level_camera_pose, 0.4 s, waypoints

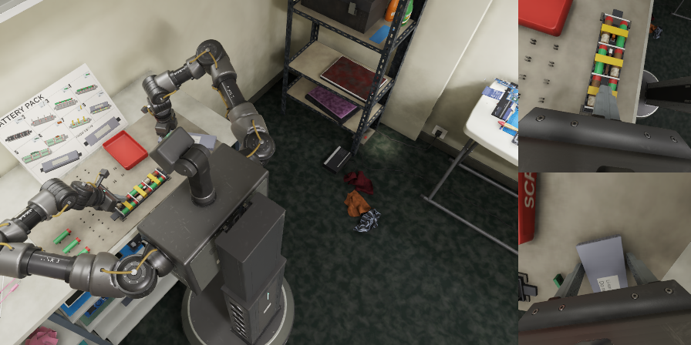R -380 1289 1018, 0 100 0, 16 0 99, 76. L -507 1245 693, 34 85 41, 77 0 -64, 0. Base. Camera 2172, 0 84 54, 100 0 0
R405822504500600500516500599076 L373811423534585541577500436000 B500500500

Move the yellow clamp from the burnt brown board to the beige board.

R404810502500600500512500599079
